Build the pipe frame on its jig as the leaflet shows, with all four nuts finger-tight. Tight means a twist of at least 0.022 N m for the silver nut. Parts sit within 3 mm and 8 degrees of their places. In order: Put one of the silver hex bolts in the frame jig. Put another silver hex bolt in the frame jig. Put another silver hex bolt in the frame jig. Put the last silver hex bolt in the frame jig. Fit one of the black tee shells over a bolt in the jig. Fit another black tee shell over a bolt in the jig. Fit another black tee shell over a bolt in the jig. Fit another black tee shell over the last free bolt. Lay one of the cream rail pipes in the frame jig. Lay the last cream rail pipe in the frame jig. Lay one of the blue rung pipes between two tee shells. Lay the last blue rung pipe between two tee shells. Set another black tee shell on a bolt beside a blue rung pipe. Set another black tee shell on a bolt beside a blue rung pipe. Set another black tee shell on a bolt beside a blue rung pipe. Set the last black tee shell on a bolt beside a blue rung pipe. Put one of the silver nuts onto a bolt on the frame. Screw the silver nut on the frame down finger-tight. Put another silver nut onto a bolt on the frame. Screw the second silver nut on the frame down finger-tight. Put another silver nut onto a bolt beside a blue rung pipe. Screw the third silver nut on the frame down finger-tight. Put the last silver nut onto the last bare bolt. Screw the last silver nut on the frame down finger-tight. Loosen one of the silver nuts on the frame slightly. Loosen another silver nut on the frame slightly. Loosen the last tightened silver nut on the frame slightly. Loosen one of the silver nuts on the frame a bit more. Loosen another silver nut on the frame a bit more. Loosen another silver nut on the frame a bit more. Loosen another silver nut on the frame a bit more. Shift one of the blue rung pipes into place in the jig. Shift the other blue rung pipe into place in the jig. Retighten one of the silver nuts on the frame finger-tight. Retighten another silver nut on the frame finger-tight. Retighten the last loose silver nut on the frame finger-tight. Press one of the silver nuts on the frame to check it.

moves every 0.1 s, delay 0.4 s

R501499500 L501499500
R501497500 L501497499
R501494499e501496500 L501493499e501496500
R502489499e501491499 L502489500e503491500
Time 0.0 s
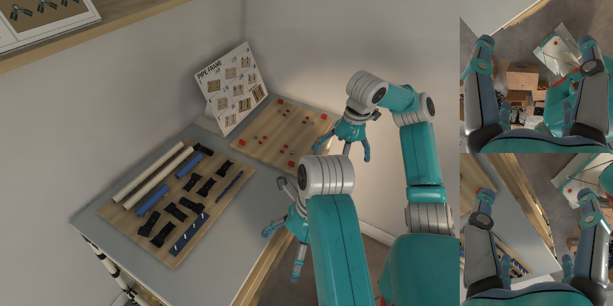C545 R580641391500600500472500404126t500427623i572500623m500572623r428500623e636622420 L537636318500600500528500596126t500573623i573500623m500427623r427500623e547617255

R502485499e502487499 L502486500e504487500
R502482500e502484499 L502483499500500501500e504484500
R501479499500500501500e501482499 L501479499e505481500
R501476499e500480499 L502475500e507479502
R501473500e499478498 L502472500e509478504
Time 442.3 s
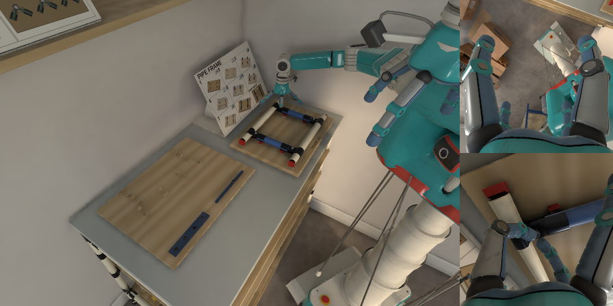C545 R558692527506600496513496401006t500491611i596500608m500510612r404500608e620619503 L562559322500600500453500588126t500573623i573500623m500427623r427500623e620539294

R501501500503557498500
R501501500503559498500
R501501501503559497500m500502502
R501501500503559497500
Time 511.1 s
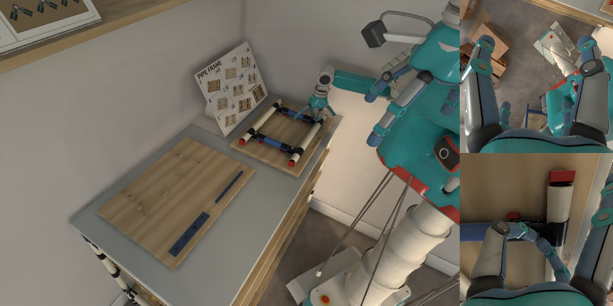C545 R594694504500600500498500400005t500491611i595500610m500509611r406500610e661644475 L562559322500600500453500588126t500573623i573500623m500427623r427500623e620539294

R501500500500551500500e498503497
R501500500500551500500e499500500
R501500500499548500500e501497503
R501500500499530500500
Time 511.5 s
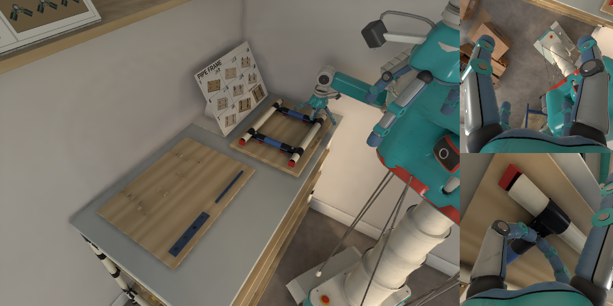C545 R594694504500600500428500431005t500491611i595500610m500509611r406500610e657651469 L562559322500600500453500588126t500573623i573500623m500427623r427500623e620539295

R500500501500511500500e501498502
hold
R501500500
Rt500506496i502500498m500491494r498500498
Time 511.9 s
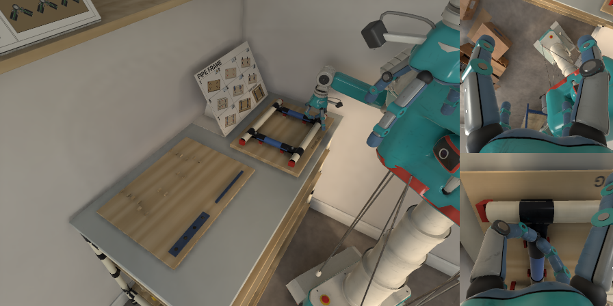C545 R595694504500600500401500487005t500491611i595500610m500510611r406500610e658650470 L562559322500600500453500588126t500573623i573500623m500427623r427500623e620539294

R501498500502500503500t500502498i501500499m500497498r499500499
R501496500504496505500t500499500i499500500m500501500r501500500
R500495500504475504500t500498500i499500501m500502500r501500501
R500495500503453500500t500496500m500504500
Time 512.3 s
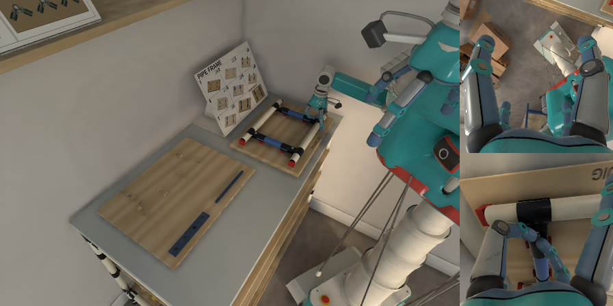C545 R595694504500600500401500489005t500491611i595500609m500510611r405500610e658650470 L562559322500600500453500588126t500573623i573500623m500427623r427500623e620539295

R500496500503444498500t500495500i501500500m500504500r499500500e511474519
R500498500503443498500r499500499e509475517
R500498500503442498500m500502500e505484510
R501498500503442498500e501496503
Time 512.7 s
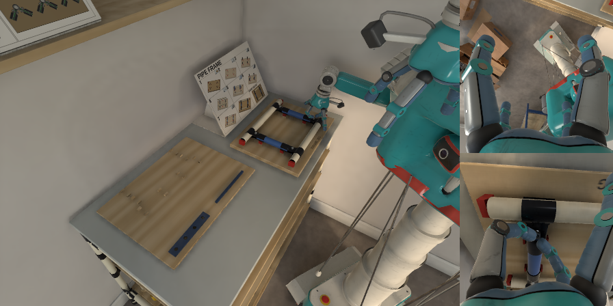C545 R594693504494600504412497453008t500489611i595500609m500511611r405500610e663645472 L562559322500600500453500588126t500573623i573500623m500427623r427500623e620539295

R500500500503442498500i500500499r497500497e501499501
R500501500503445498500r497500497e501496503
R500500500502466499500i501500499
R501499500501489500500r497500497
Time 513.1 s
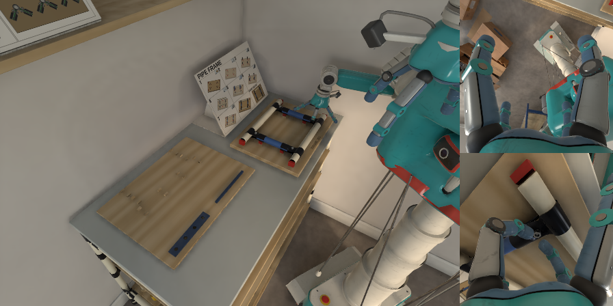C545 R594692504494600504480502402015t500486611i596500609m500514611r407500611e665638477 L562559322500600500453500588126t500573623i573500623m500427623r427500623e620539294

hold
R500499500
Rt500504500m500496500
R500501500t500505500m500495500e498506496
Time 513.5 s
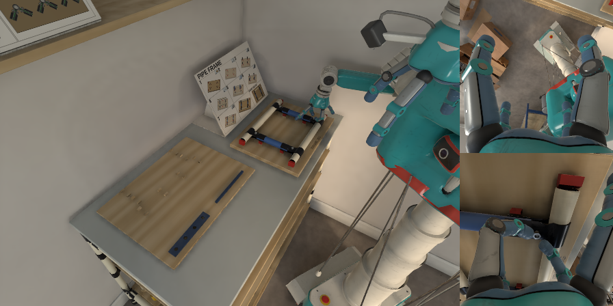C545 R594693504494600504532505405015t500486611i597500608m500514611r407500612e666636478 L562559322500600500453500588126t500573623i573500623m500427623r427500623e620539294

R501502501500504500500t500503500m500497500e496514490
R501501501499524501500t500504497i498500502m500492495r497500498e493524483
R500500500497546502500t500499500i499500500m500499499r496500497
R500499500497556502500t500503498i498500502m500494496r498500498
R500499500497559502500t500504498i497500503r501500501
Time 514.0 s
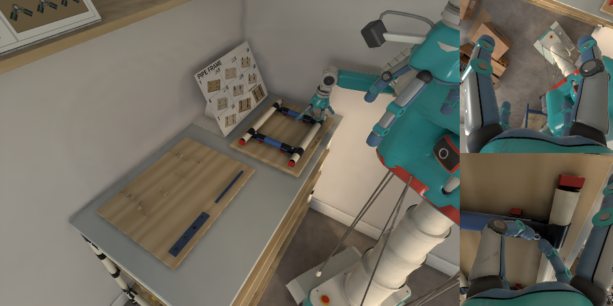C545 R594693504494600504532505405010t500488611i596500608m500512611r407500612e665637477 L562559322500600500453500588126t500573623i573500623m500427623r427500623e620539294

R500499501496558502500i495500504m500493496r503500502
R500499501496558502500t500504497m500492495r503500502
R500499500497558502500t500505497m500491494r503500502e490512489
R501499500497554502500i495500504m500490493r505500504e499500499
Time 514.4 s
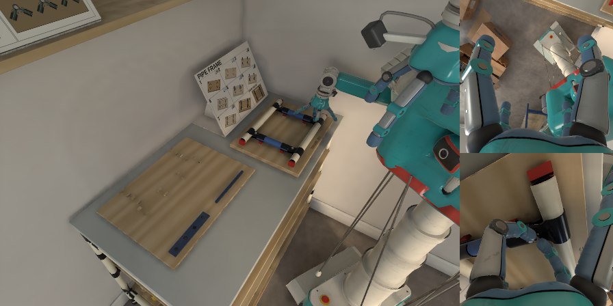C545 R595694504494600504463501407007t500490610i595500609m500510611r406500610e661650467 L562559322500600500453500588126t500573623i573500623m500427623r427500623e620539295

R501495501498534501500t500506496i494500504m500489493r506500504e503495505
R501491501499508500500m500488492
R500492500501477499500t500507495r505500503
R500495500503453498500t500497503i510500492m500505504r490500492
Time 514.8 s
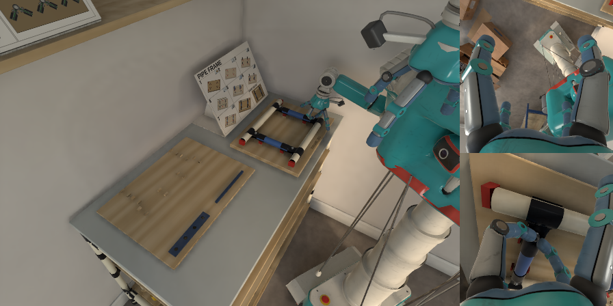C545 R594694504494600504405495469006t500490610i590500614m500510611r409500613e657655463 L562559322500600500453500588126t500573623i573500623m500427623r427500623e620539294

R500497500503443498500i511500492r489500492e514477518
R500498500503441498500i510500493e510481514
R500499500503442498500i505500496r495500496
R500499500503442498500i502500498e510474518
